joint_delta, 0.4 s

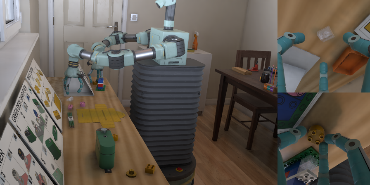R joints 79 56 -95 112 -130 95 16, 440 -287 26, 0 0 -100, -97 -23 0, 26, tips 0 -43 147, 9 5 147, -9 5 147. L joints 77 12 -76 59 -143 107 76, 637 77 63, 8 -3 -100, 42 91 1, 76, tips 0 46 147, 40 -23 147, -40 -23 146. Torso joints 258. Base. Camera 686 1840 598, -25 -92 -29, -97 24 7

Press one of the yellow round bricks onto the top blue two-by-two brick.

R489498499499494491506501i500500500m500500500 L500500500500500500500501t500500500i500500500m500500500 B500500500
